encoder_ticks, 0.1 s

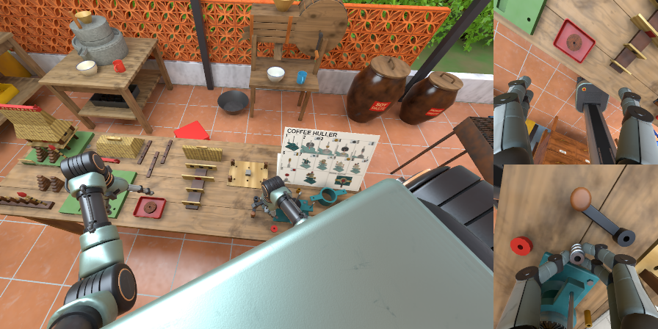R joints -6 3 77 3 -71 -1, 356 -257 794, 0 0 -100, 100 0 0, 13, tips 0 -16 145, 12 17 146, -12 12 146. L joints 24 0 79 0 -104 90, 545 237 1011, 0 0 -100, 0 -100 0, 126, tips 0 75 145, 12 -74 147, -12 -74 147. Torso joints 932. Base. Head -26 57. Camera 116 -31 1680, 48 -24 -84, -44 -90 0
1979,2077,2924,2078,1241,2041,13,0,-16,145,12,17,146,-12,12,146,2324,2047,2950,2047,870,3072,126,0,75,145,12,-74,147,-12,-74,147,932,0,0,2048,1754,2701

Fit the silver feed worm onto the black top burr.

1952,2079,3032,2078,1162,2046,0,0,-6,141,12,7,143,-12,6,144,2324,2047,2951,2047,870,3072,126,0,75,145,12,-74,147,-12,-74,147,933,0,0,2048,1754,2701
